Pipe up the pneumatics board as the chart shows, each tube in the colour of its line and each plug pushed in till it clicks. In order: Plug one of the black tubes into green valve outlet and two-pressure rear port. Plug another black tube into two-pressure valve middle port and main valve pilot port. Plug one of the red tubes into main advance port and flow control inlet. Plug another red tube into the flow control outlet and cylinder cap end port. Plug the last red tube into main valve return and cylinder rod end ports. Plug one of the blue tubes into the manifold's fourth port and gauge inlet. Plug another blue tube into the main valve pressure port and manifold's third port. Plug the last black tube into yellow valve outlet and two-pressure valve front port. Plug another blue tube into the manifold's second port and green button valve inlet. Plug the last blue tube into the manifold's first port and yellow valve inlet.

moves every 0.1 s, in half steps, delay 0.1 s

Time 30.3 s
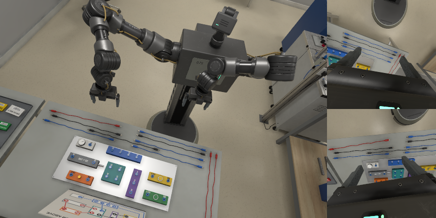C556 R457719396500600500599500489110e447632455 L574714398500600500599500489110e630617384

hold
B500500498
B500500493
B500500486
B500500479
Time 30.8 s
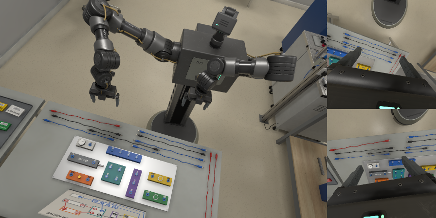C556 R457719398500600500599500487110e447632456 L573714398500600500599500487110e630617384

R499500503 B500500472
B500500465
R499500503 B500500459
B500500452
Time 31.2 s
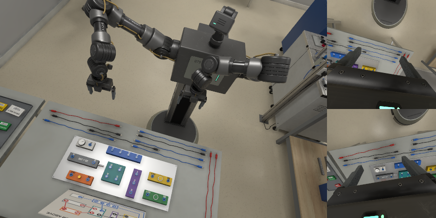C556 R449719414500600500597500477110e446632473 L565714401500600500597500477110e619617380

B500500447
R500500503 B500500443
B500500438
B500500433
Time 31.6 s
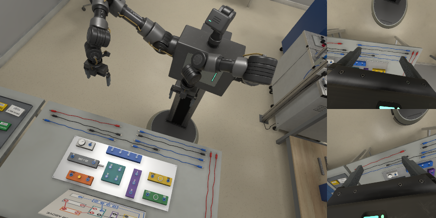C556 R442720437500600500593500462110e447632492 L554714406500600500593500462110e607617378

L500500503 B500500428
B500500425
B500500423
L500498500 B500500420
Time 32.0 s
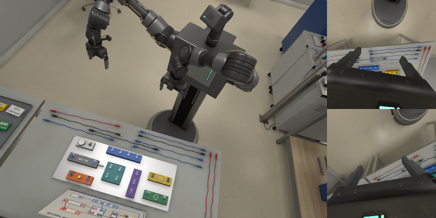C556 R437720476500600500580500440110e458632532 L539714419500600500580500440110e580617379

R502498501 B500500418
B500500418
B500500417
B500500416
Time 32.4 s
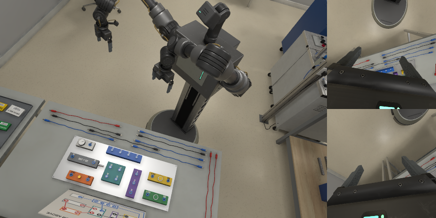C556 R441719511500600500565500424110e471632557 L528714433500600500565500424110e563617383

B500500417
B500500418
B500500420
B500500423
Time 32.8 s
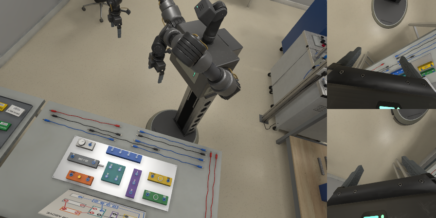C556 R458720553500600500541500409110e503632592 L519714453500600500542500409110e536617398

B500500425
B500500429
B500500434
B500500436
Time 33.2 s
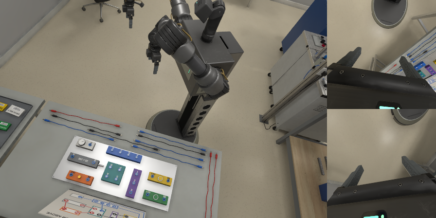C556 R476719578500600500523500403110e524632606 L516714469500600500523500403110e524617409

B500500442
R500500498 L502500498 B500500448
B500500454
B500500458
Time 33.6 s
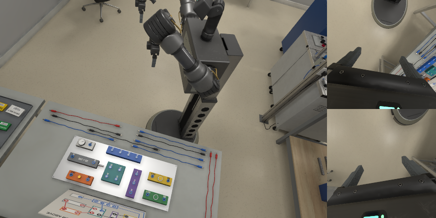C556 R495720597500600500506500400110e549632616 L517714482500600500506500400110e513617423

R499498498 L499500498 B500500466
B500500473
B500500479
R497500497 B500500486
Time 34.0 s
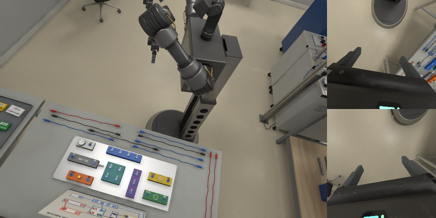C556 R508719606500600500496500400110e564632620 L518714490500600500496500400110e508617432

L498500496 B500500493
B503500498
B510500500
B520500501
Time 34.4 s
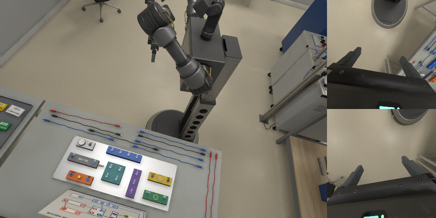C556 R510719608500600500494500400110e568632621 L517713491500600500494500400110e507617434

B530500501
B539500500
B548500500
B554500500
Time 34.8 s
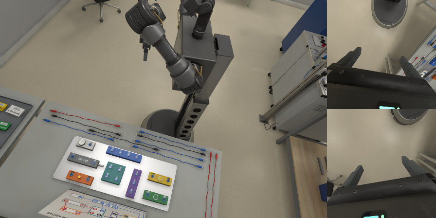C556 R495719609500600500494500400110e555632622 L503714492500600500494500400110e494617435

B559500500
B563500500
B566500500
R497500499 B568500500
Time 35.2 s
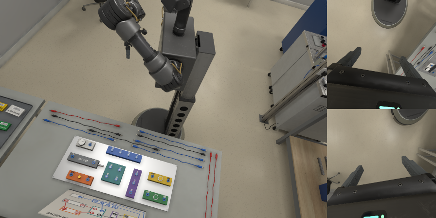C556 R465719610500600500494500400110e522632624 L473714494500600500494500400110e461617437

B568500500
B565500500
B561500500
B557500500
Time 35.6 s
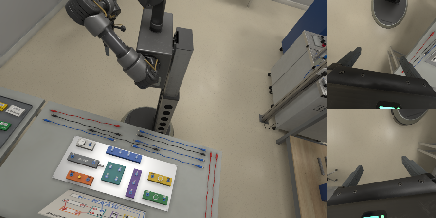C556 R439720612500600500494500400110e500632625 L446714495500600500494500400110e440617438

B550500500
B542500500
L506498499 B534500500
B524500500
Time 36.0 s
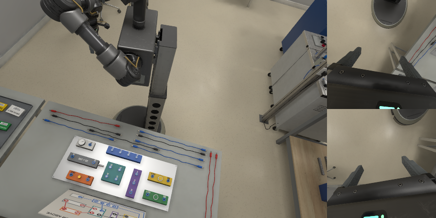C556 R416720613500600500494500400110e475632626 L424714497500600500494500400110e414617440

B515500500
B506500501
B500500505
B499500512
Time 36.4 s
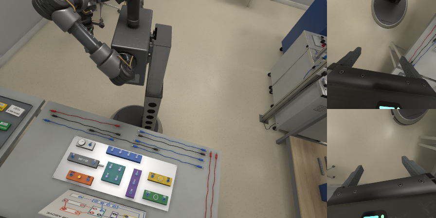C556 R412720613500600500494500400110e470632627 L420714497500600500494500400110e410617440

B499500520
R495500498 B500500528
B500500535
B500500542
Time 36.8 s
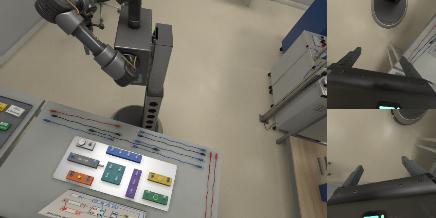C556 R404719607500600500501500400110e463632625 L420714491500600500501500400110e413617435

R501498497 B500500548
B500500554
L501500498 B500500560
R497500497 L499500496 B500500565
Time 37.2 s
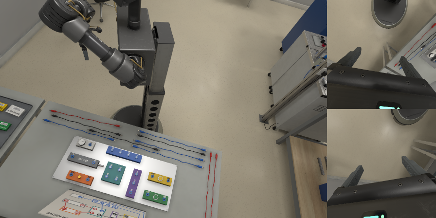C556 R386719591500600500516500401110e442632618 L419714479500600500516500401110e420617423

B500500570
B500500573
B500500577
B500500580
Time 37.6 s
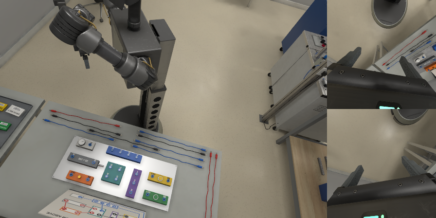C556 R362720560500600500540500408110e407631598 L422714460500600500540500408110e438617404

B500500582
B500500583
B500500582
B500500582
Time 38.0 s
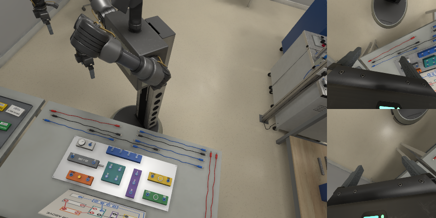C556 R347720528500600500559500419110e386631578 L428714443500600500559500419110e453617394

B500500582
B500500580
B500500577
B500500576
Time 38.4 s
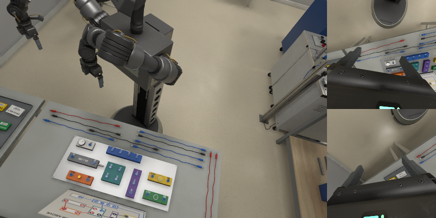C556 R340719489500600500577500436110e366631548 L439714427500600500577500436110e476617386

B500500571
B500500568
B500500562
B500500557
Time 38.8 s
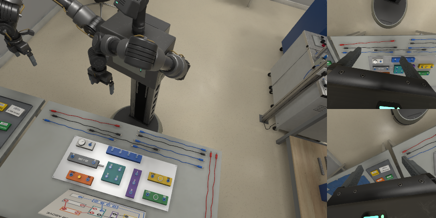C556 R343719452500600500590500456110e352631510 L453714415500600500590500456110e502617383

R500500503 B500500551
B500500544
B500500537
B500500531
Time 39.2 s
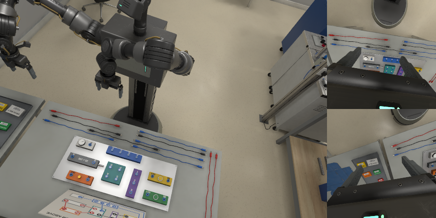C556 R347719432500600500595500468110e350632494 L462714409500600500595500468110e513617384

L498500501 B500500524
R500500503 B500500516
L498500501 B500500508
hold
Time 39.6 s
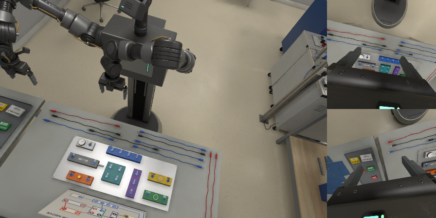C556 R351720423500600500597500474110e349632482 L467714407500600500597500474110e520617385

hold
hold
R500498500
hold
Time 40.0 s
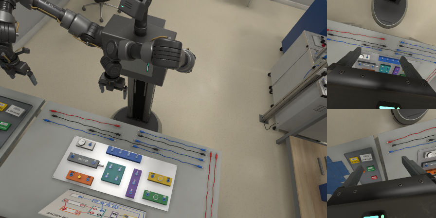C556 R351720423500600500597500474110e349632482 L466714408500600500597500474110e520617386

hold
hold
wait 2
R500500503500496500500
R496500505500492500500
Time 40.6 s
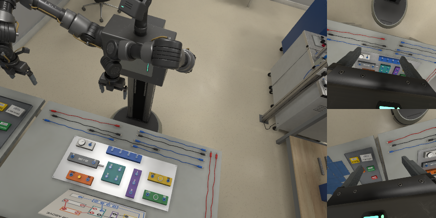C556 R350719423500600500597500475110e349632482 L466714407500600500597500474110e520617386

R494500509497490500500
R491502511497486500500
R489502515497482500500
R488504518497478500500e499506523
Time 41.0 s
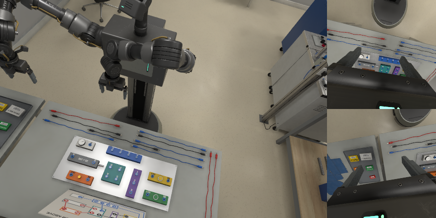C556 R349720425501600499599499483110e348633485 L466714407500600500597500474110e520617385

R490506520496474498500e500508527
R490506520496470498500
R489508523496466498500
R489512523494462499500
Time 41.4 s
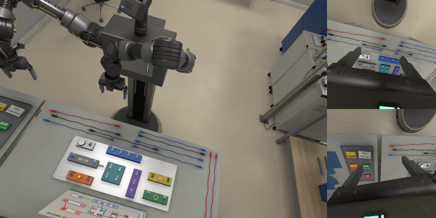C556 R346721430503600496600497507110e348636492 L466714407500600500597500474110e520617386

R490516524494460499500
R493520525493456497500
R495520523493452497500
R498524521492446499500
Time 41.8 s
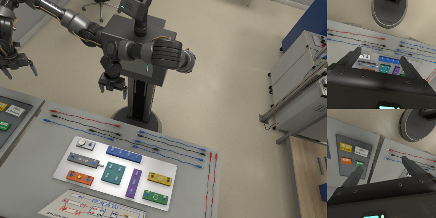C556 R345725434506600492594497533110e346641498 L466714407500600500597500474110e520617386

R500526517490442500500e492538530
R505530514489440498500e489546530
R510532510487436499500e490548524
R512534506487432499500e490548520
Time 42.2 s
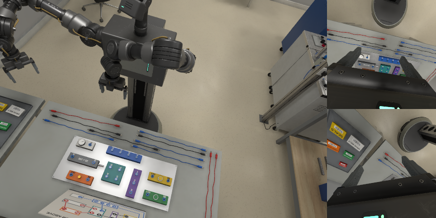C556 R345730437511599488573500569110e345649505 L466714407500600500597500474110e520617386

R517536503484430499500e490550517
R520536498483428500500e491550511
R524536493481424501500e490550507
R526534489481420504500e489552498
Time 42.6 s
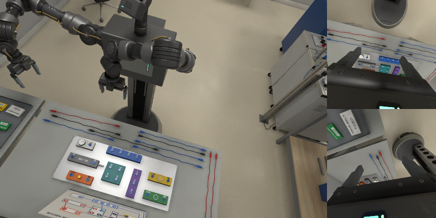C556 R348738438518597484529510595110e343659508 L466714407500600500597500474110e520617385

R527532483479420505500e490550493
R529532479477418506500e489550488
R531528478477418506500e490544483
R532524472476416507500e490536475
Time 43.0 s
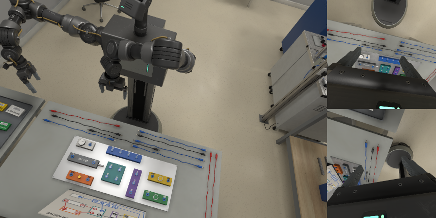C556 R355745433526595482465526590110e340671506 L466714407500600500597500474110e520617385

R532524472476416507500e489536474
R532518469474416509500e491530470
R531514471475418510500e491524467
R529512472475420513500
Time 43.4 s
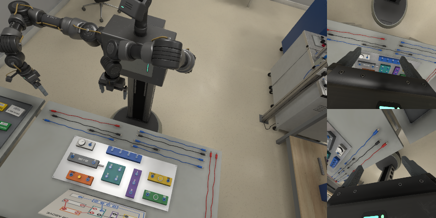C556 R361749427530594483420535548110e338678500 L466714407500600500597500474110e520617386

R528510470475420513500
R525506473477422512500e494518465
R523504474479426512500e494514465
R519502474479428512500e494498465 Le500498500
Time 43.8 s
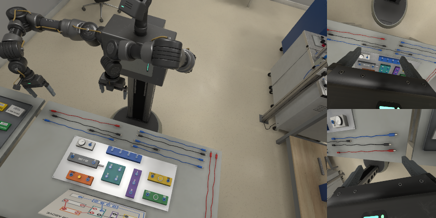C556 R366751422531594484405532499110e337681494 L466714407500600500597500474110e520617385

R517500476479430512500e494494467
R514496475479428515500e496492466
R512496479482434516500e497492468
R510496483485442513500e497492472
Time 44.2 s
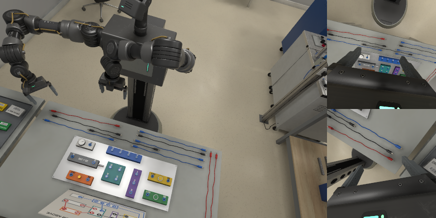C556 R370751417529595486418517445110e336680485 L466714407500600500597500474110e520617386

R507494485488448511500e499488474
R505494487488454511500e499488478
R502494489490458510500e502486482
R502496489491464509500
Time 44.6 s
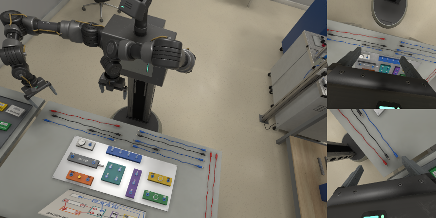C556 R370750414527596487438507422110e336678482 L466714407500600500597500474110e520617386

R500494490493470507500
R501496494495474506500
R499496496496480505500
R500498497498486504500
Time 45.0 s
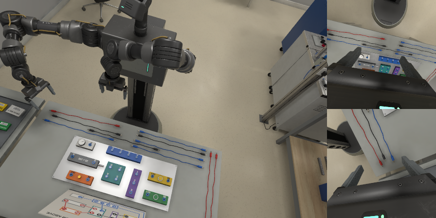C556 R371749413524596488457500410110e336677478 L466714407500600500597500474110e520617386

R500498497498490504500
hold
hold
R499504498502500503460e502492489 L500500500500464500460
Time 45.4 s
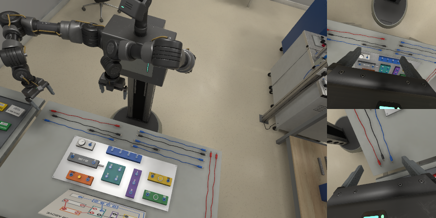C556 R370749412523597489462498407110e336677477 L466714407500600500597500474110e520617386

R497510495503498508460e504490478 L500500500500428500460
R493518487504498517460e505484459 L500500500500410500460
R491524484507496524460e507486441 L500502497500414500460
R490528483511496529460e511478423 L505510489502442503460
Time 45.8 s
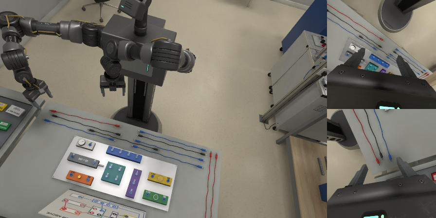C556 R369752411515598492463498407076e336675473 L466714408500600500597500523083e520618384

R487532482512496531460e517476414 L506522478503470508463
R486532480512494533468e524474407 L510542459505482511500
R487532482512494533500e528476406 L514558441507480517500
R489536488512494533500e534480404 L516570427510474520500
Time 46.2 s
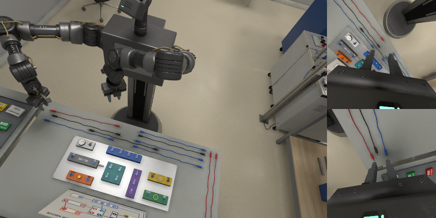C556 R366759407490600501468498405022e341669451 L468722400492600503588505548039e526626374

R492538499512496533500e540486405 L517576421509472523500
R496542515512496533500e544494407 L517578421509470523500
R497544527512494533500e550500405 L516578427510470525500
R501542532511494532500e549518413 L517570441510470525500
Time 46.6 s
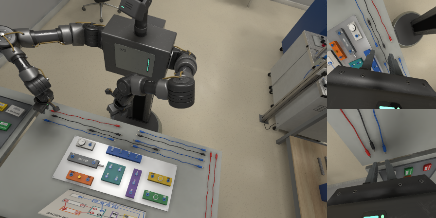C556 R365767408470595508471499404022e347667437 L471736385478597507576513564039e537639363

R503536528510496527500e552522418 L520562459510470525500
R502528523507496520500e545518439 L519550482509468523500
R500516514504498512500e536508457 L516538501509468523500
R501508512502500506500e521502475 L516534516510470525500
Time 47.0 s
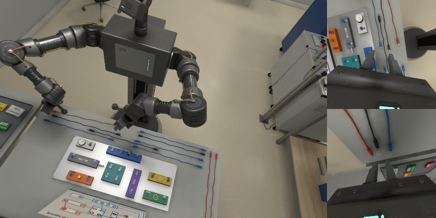C556 R365774413453587512474500403022e359671419 L475749379458590507554519582039e556660354

Re509500491 L516532518510470525500
L517532517510468525500
L518534519510468525500
L519530516510470525500
